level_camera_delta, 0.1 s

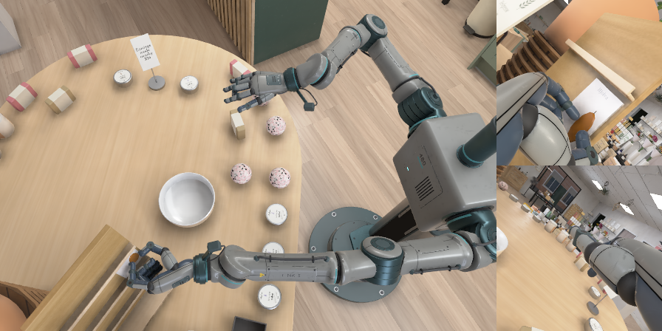R 0 859 595, -50 87 -3, -87 -50 -6, 0, tips 65 96 80, 23 118 112, 4 93 116, -14 119 113, -35 108 94. L -249 787 151, -85 0 53, 52 14 84, 1, tips 18 -31 105, 18 -63 105, 6 -33 78, -8 -29 71, -16 -31 62. Camera 1037, 0 90 43, 100 0 0

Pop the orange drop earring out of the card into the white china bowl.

R499500500t500500500i500500500m500500500l500500500 L502500500498500498499t500496498i501506497m500501496r500501496l500501497
